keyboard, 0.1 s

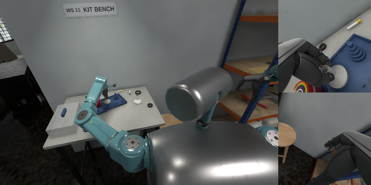R 570 393 573, 0 100 0, -7 0 100, 96, tips 15 -12 123, 21 106 124, 4 106 125. L -289 552 828, 2 100 4, 40 3 -91, 13, tips 15 -30 125, 24 -57 126, 6 -59 126. Base. Camera 616, -2 53 85, 100 4 0

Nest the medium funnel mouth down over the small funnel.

L> x2 thumb 1 3 1 index 0 -1 1 middle 0 0 1
